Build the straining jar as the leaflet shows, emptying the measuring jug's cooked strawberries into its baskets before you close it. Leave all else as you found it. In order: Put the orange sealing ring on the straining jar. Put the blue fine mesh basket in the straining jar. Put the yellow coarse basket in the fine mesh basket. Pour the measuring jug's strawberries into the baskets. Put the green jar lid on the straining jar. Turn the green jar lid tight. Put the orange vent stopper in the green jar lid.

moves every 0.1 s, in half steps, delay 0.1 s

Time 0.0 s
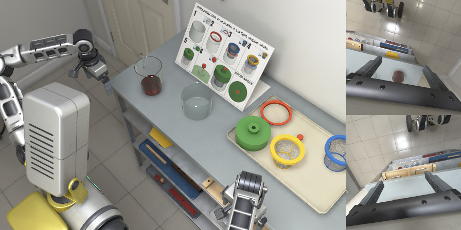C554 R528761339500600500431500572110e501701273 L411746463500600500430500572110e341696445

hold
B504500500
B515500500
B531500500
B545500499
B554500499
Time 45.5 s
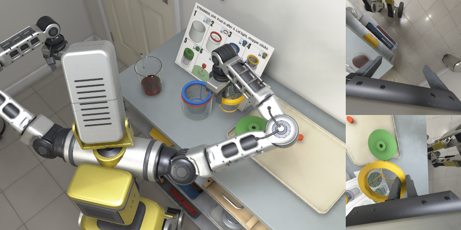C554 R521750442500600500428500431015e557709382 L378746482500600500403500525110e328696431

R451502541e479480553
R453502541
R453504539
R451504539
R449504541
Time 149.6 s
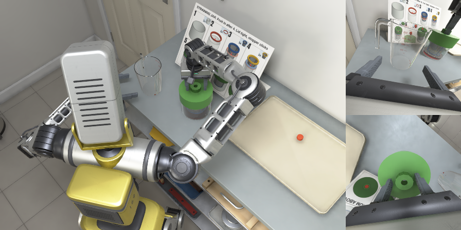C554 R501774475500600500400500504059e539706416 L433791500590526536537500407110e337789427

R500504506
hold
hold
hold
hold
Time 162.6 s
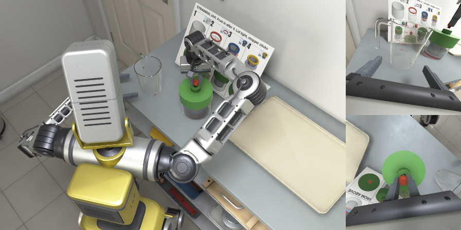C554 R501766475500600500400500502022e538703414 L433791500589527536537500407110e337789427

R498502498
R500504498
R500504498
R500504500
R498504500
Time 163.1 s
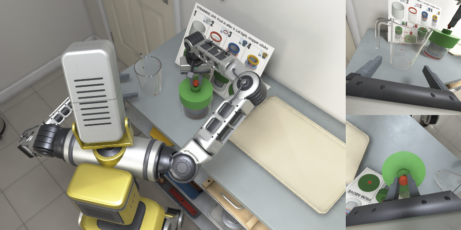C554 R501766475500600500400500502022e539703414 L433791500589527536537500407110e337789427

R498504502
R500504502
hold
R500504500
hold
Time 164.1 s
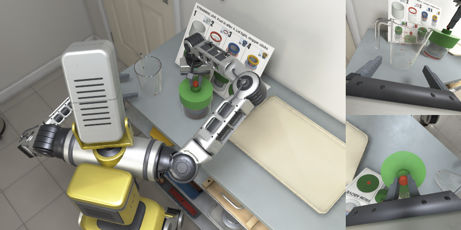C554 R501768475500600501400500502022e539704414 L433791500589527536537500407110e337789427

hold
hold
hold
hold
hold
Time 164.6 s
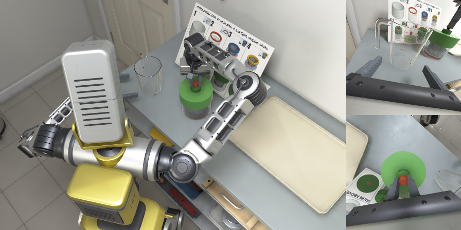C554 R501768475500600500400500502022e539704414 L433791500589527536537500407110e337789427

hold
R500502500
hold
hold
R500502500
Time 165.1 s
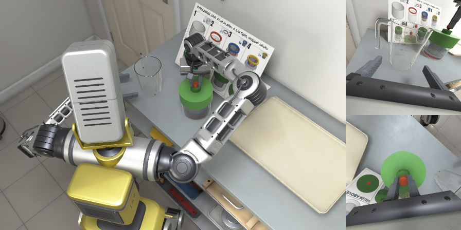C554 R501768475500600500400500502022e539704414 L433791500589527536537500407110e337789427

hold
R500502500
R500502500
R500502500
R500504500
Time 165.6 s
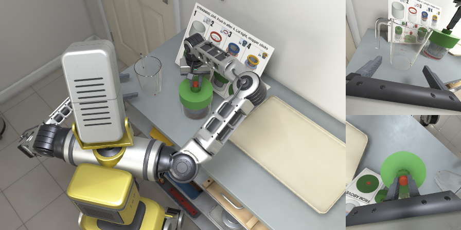C554 R500768475500600500400500502022e539704414 L433791500589527536537500407110e337789427

hold
R500502500
R500502500
hold
R502504500
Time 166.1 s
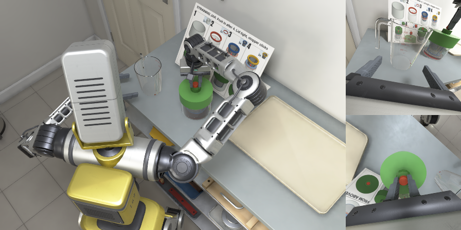C554 R500769475500600500400500502022e539704415 L433791500589527536537500407110e337789427

hold
R500504500
R500506500
hold
R500506500
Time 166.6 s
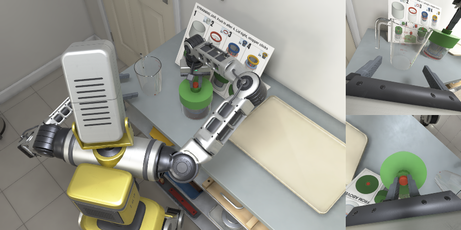C554 R501769475500600500400500502022e539704415 L433791500589527536537500407110e337789427

R500508500
hold
R500510500
hold
R500512500
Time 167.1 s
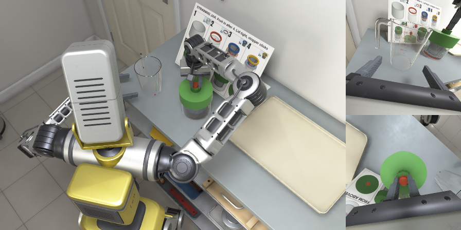C554 R501769475500600501400500502022e539704415 L433791500589527536537500407110e337789427

hold
R500514498
hold
R500516498
hold
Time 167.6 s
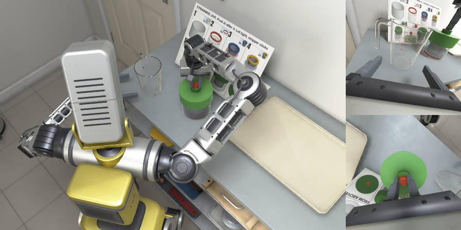C554 R501769475500600501400500502022e539704414 L433791500590526536537500407110e337789427

hold
R500518498
hold
hold
R500514500
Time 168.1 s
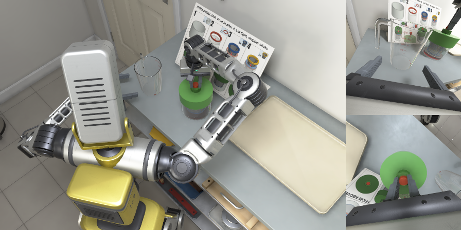C554 R501769475500600501400500502022e539704414 L433791500590526536537500407110e337789427

R500512500
R498508500
R498506500
R498504502
R500502502
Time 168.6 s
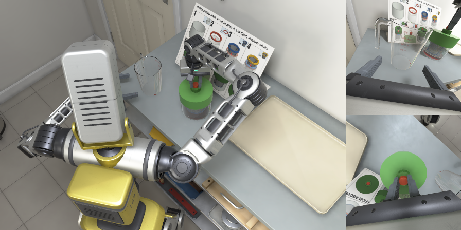C554 R501769475500600501400500502022e539704414 L433791500589527536537500407110e337789427

R500500502
R500498502
R500498500
hold
hold
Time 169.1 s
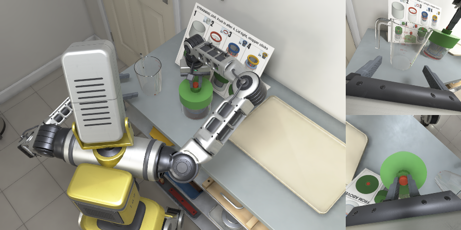C554 R501769475500600500400500502022e539704415 L433791500589527536537500407110e337789427

hold
hold
hold
hold
hold
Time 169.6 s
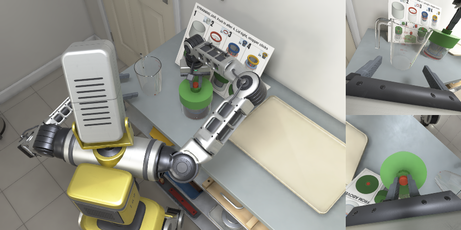C554 R501769475500600500400500502022e539704415 L433791500589527536537500407110e337789427

hold
R500498500500500500538
hold
hold
R500500500
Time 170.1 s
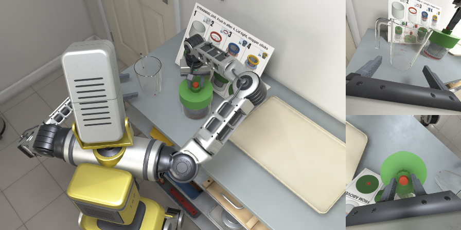C554 R501769475500600500400500502055e539704415 L433791500589527536537500407110e337789427

hold
hold
hold
hold
R500494500500500500503
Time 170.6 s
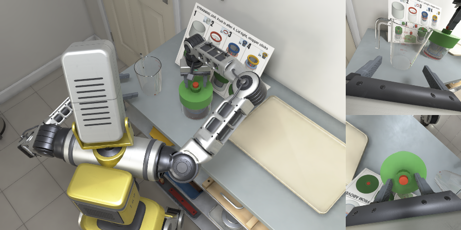C554 R501769475500600500400500502060e539704415 L433791500589527536537500407110e337789427

R500484500 L496498498
R500470500500500500507 L492496495
R500458500 L490494495
R500446500500500500508e496486494 L486494495
R500442494e497486492 L484492495
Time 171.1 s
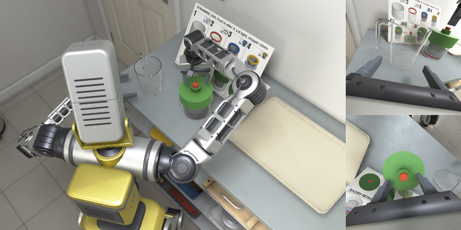C554 R501763475500600500400500502070e538702414 L432791500589527536537500407110e336788427

R505448482500502500505 L482492493
R512462469 L485490491
R521480455500500500505 L485490491
R526494446 L484494493
R530498440498500500504 L482494493
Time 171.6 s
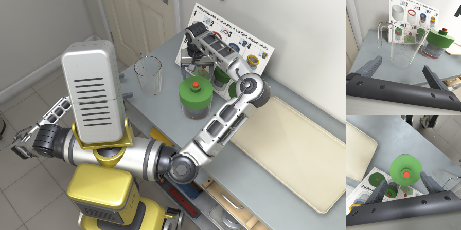C554 R503751469500600501400500502088e541698407 L428788498589527536537500407110e332786424

R530498440 L482490493
R530498440500500500504 L482490493
R530496440 L482492493
R530494438498500500505 L484492493
R528498436e530526446 L486492495
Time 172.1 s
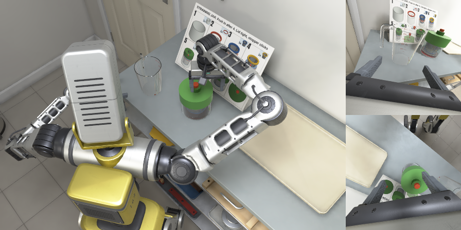C554 R511751452500600501400500502096e550701392 L423786496589527536537500407110e328784422

R528500436498500500504e530532446 L488496497
R528500438e526532444 L492496497
R526500442500500500503e519532449 L496498498
R524500445e517534453
R519500457e512528463
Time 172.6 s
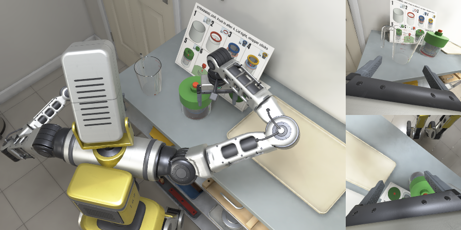C554 R519750436500600500400500502108e557709376 L420785495590527536537500407110e326782420

R514498469e508522474
R509498481
hold
hold
hold
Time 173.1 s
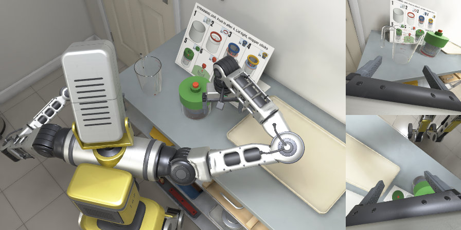C554 R522750428500600500400500502108e560715370 L420785495590527536537500407110e326782420

hold
hold
hold
hold
hold
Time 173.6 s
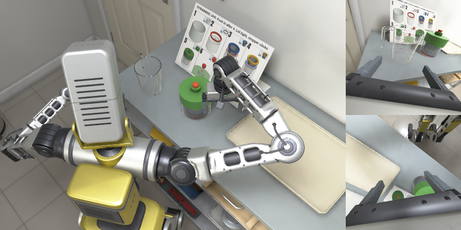C554 R522750428500600500400500502108e560714370 L420785495589527536537500407110e326782420

hold
hold
hold
hold
hold
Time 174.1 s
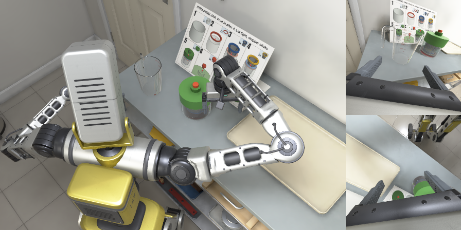C554 R522750428500600500400500502108e560714370 L420785495589527536537500407110e326782420

hold
hold
hold
hold
hold
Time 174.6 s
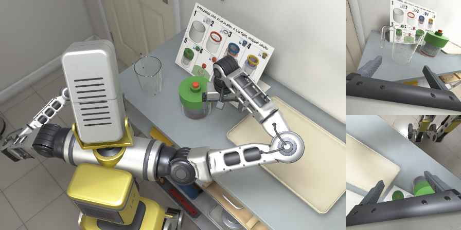C554 R522750428500600500400500502108e560714370 L420785495589527536537500407110e326782420

done
